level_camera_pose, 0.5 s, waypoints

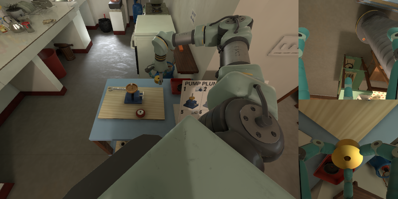R 59 517 554, 0 100 0, -15 0 99, 47, tips 0 -34 136, 26 14 132, -27 15 133. L -434 237 69, 0 100 0, 75 0 66, 142, tips 0 82 147, 71 -41 147, -71 -41 147. Base. Head -41 53. Camera 665, 0 80 60, 100 0 0
R515629388500600500485500599047t500500500i500500500m500500500 L392559267500600500575500566142t500500500i500500500m500500500 B500500500 E500500

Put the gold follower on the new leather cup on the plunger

R494613382500600500485500599032t500508497i491496496m511494494 L391559267500600500575500566142
